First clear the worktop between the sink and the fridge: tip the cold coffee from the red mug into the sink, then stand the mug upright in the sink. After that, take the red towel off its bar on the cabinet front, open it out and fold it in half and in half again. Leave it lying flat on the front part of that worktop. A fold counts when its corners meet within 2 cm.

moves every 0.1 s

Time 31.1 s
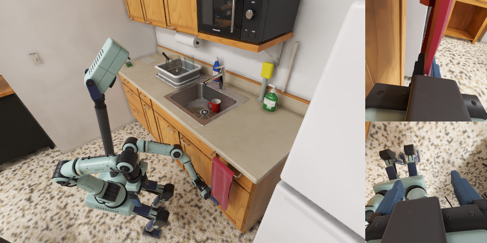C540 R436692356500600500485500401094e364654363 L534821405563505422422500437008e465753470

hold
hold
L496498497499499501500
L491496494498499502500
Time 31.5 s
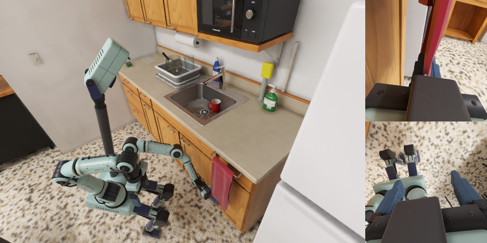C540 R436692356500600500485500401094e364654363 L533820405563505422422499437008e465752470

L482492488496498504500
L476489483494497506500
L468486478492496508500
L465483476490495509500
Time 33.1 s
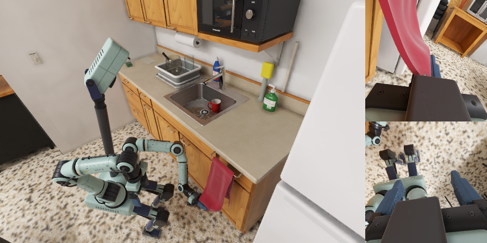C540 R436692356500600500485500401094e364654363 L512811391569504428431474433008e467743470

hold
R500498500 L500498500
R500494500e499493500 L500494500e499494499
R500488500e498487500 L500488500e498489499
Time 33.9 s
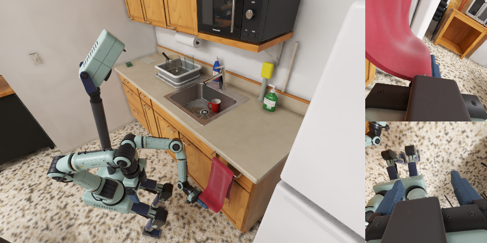C540 R436685356500600500485500401094e364646363 L512803391569504428431474433008e466736470

R500467500e500471499 L501467500e498469501
R500470500500500499500e499472499 L500470500e499471501
R500473500e499473499 L500472500e499473500
R501475500e499474499 L500475500e499475499
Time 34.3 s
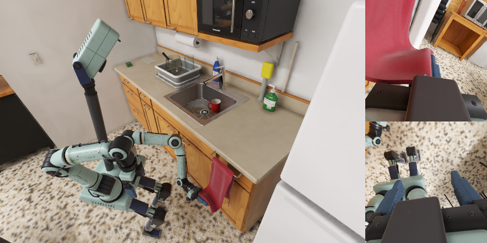C540 R436673356501600500485500401094e364636362 L513792391569504428431474432008e466725470

R501475500e501474500 L501475500e500475500
R501475500e501474500 L501476500e500476500
R500474500e501474500 L501474500e501474500
R500474500e501474499 L500474500e501475500
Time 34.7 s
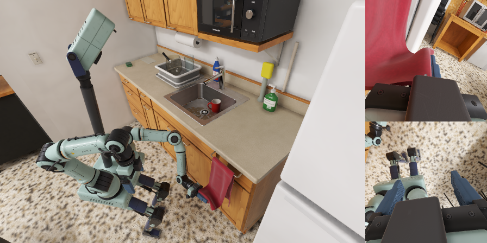C540 R436665356501600500485500401094e364628362 L513783391569504428431474432008e466717470

R500473500e501474499 L500473500e502473501
R501474500e502474499 L500474500e503474501
R501472500e502474500 L501472500e503473501
R501473500e502474500 L501473500499500500500e504474500
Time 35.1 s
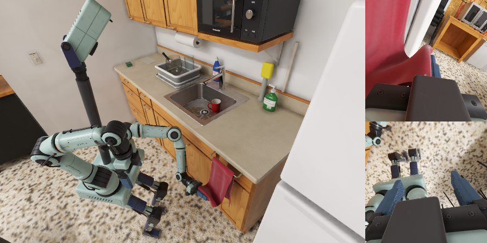C540 R436656356501600500485500401094e364619362 L513774391569504428431474432008e467708470

R501472500e501474500 L501472500e505473500
R501472500e501474500 L501472500e505472500
R500474500e501474500 L501473500e506473500
R500474500e500474500 L501474500e507473501
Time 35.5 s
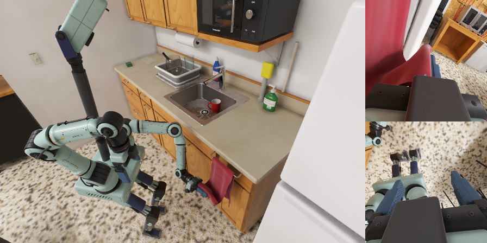C540 R437647356501600500485500401094e365610362 L513765391569503428431474432008e468699470

R500473500e501473500 L502473500e508473501
R501472500e501472500 L502471500e509472501
R501473500e501472500 L502472499e511472500
R501474500e500472500 L501473499e512473500
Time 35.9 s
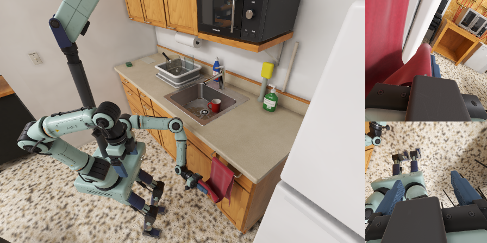C540 R437638356501600500485500401094e365602362 L514756391569503428431474432008e471690471

R501474500e500472500 L501474500e514474500
R500476500e499473501 L500476500e517476500
R500480500e499474501 L499481500e519480499
R499486500e498481501 L497487500e516487499
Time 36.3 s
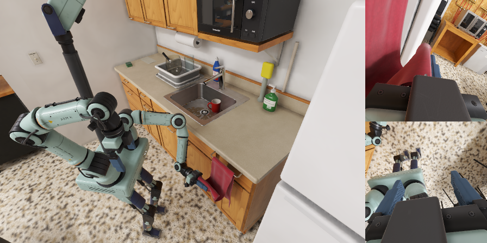C540 R437630356501600500485500401094e364593362 L514748391569503428431474432008e476682470

R499492500500500501500e499489501 L496494501e511494500
R498497500 L495499501e504499501
hold
L498497500500500500500
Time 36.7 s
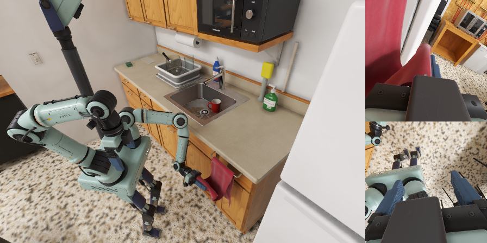C540 R436629356500600500485500401094e364590363 L512748392569503428431474432008e479681470

hold
hold
hold
hold
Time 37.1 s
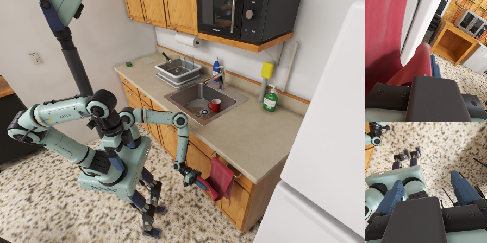C540 R436629356500600500485500401094e364590363 L512747391569504428431474432008e479680470

hold
hold
L501494499496499502500
L499487499492498506500
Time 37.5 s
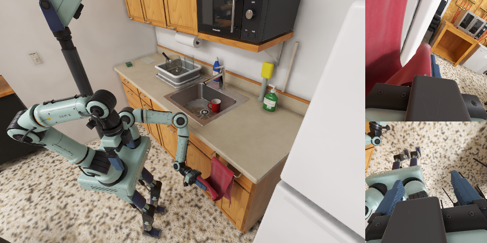C540 R436629356500600500485500401094e364590363 L512747391570503428432472433008e479680470

L496475498485495511500
L494464497479493516500
L493455496472491520500
L492448496468490522500
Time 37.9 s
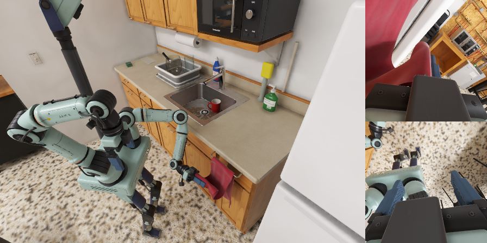C540 R436629356500600500485500401094e364590363 L510735390575501434445444438008e479677475

L491445496465490523500
L491443496465490523500
R501502498498501501500 L493441497467490522500
R503505496496503502500 L495436498470491520500
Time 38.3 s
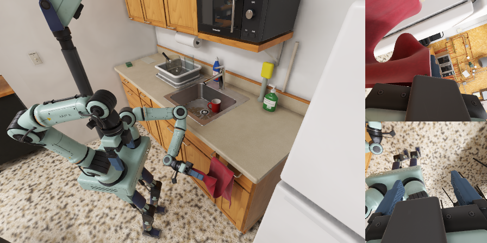C540 R436629356500600499484499401094e364590363 L507716389582499443472413461008e479675481

R506509493493505504500 L498429500475493516500
R508513491491507505500 L502423503479495513500
R510516489488509506500 L504418504483496510500
R511518488487510507500 L506415505484497509500
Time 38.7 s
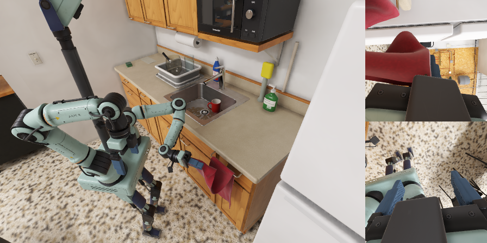C540 R439633353493599489476488404094e368589362 L508691390586500449489402481008e479666486

R511518487486511507500 L506413505485497508500e493455517
R512518487486511507500 L507412505486497507500e490456516
R513518487485510505500 L508413507488498505500e487455517
R516518488483509504500 L510414508491499504500e483453518
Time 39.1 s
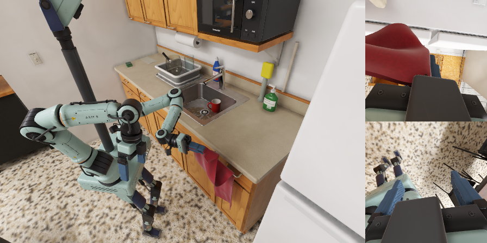C540 R443639349483595474467470411094e377588361 L510662392588500452498400496008e476651491

R518517490481508501500 L513415511494500502500e479453521
R520517491480507500500 L515416512496501501500e475454522
R522516492479506498500 L517417513e473457521
R522516492478506497500 L517417514499502500500e472459518
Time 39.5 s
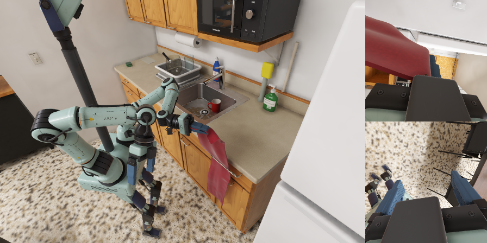C540 R449645345479587455460450423094e387588359 L516634396587499451499400500008e468635499

R523515492478505496500 L517417514499502499500e472462515
R523515493478505496500 L518417514499502499500e473464510
R525515495479504495500 L517420513499502499500e475468505
R525515498479503494500 L516421513499502499500e478470500
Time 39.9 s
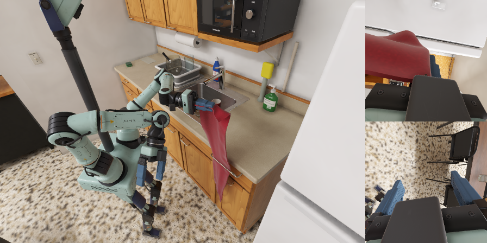C540 R457650343479574436454435440094e399590356 L522608400586499449499400501008e460623503

R527515502480500491500 L512424511498502499500e481473496
R529515506481498489500 L510427510497502499500e484476492
R532515511483495486500 L508431508496501499500e488479488
R533515515484493484500 L507433507495501499500e491481485
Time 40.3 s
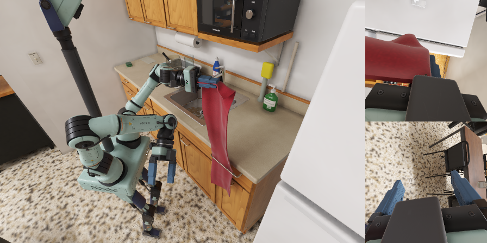C540 R467655345489560421446429454094e412593355 L526584403585496448498400504008e454614501

R533514517484492483500 L505434507495501499500e493483482
R534514518484492482500 L505435507495501499500e496484479
R534515518484491482500 L506438507496501499500e498487476
R534515521485490481495e534513520 L505441506496501499500e500488474
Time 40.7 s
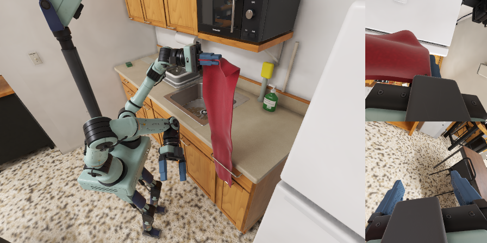C540 R478660350507544410436433462094e424598357 L527562405584493447498400509008e452609494

R534517528488487480500e531511528 L504451505496500499500e501491475
R534520535491485479496e528510534 L503463504497500499500
R534523545494481477500e526510538 L502478503
R533526552497478475500 L501489502
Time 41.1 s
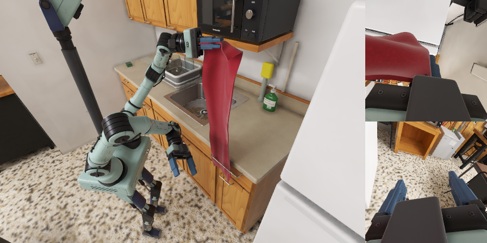C540 R490667362532529410428445457085e434602367 L528550406584491447497401512008e452606486

R531528558500476475500e526515541
R528529560503475476500e524518542
R523530562506475478500 L500499500
R517532564509474480500
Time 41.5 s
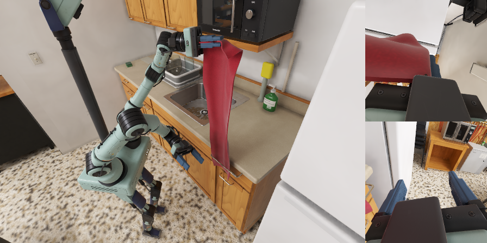C540 R500676381562517423431466436085e443608381 L528550407584491447497401512008e452606486

R510533566512474482500
R505533566514474484500
R504532565514476486500
R505530563513478488500
